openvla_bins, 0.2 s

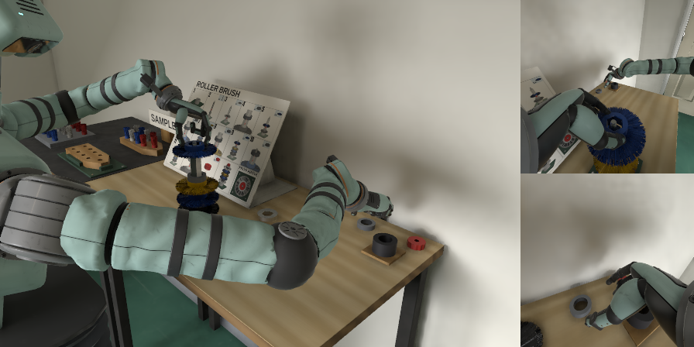R 255 92 993, 8 45 89, 99 6 -12, 41, tips 13 2 105, 13 76 105, 6 36 62. L -147 -71 976, 10 95 -28, -99 6 -15, 25, tips 14 -12 105, 13 -63 105, 5 -37 53. Base. Camera 537, 0 -92 -39

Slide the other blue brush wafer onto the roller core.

128 128 128 128 128 128 130 128 128 128 128 128 128 128 128 128 128 130 129 128 128 128 30 128 128 128 128 128 128 128 128 128 128 128 128
